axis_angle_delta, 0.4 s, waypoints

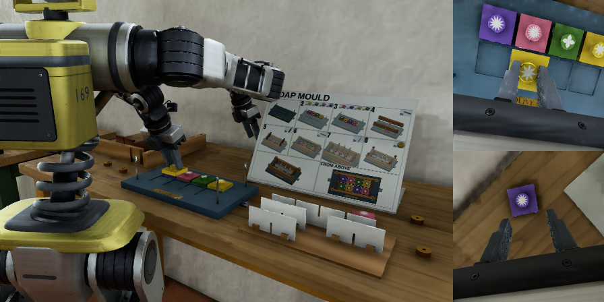R 599 -368 931, 19 -33 -92, -86 -51 0, 48. L 297 -144 923, 34 -20 -92, -50 -87 0, 23. Base. Camera -603 -358 1233, 96 7 -29, 7 -100 0

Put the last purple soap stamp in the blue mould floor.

right position: 1.6 -0.9 -1.5; rotation: -0.15 -0.63 0.76 0.6
left position: 0.0 0.0 -0.4; rotation: -0.63 0.52 0.58 0.1; gripper: 0.0
base: 0.0 0.0 0.0
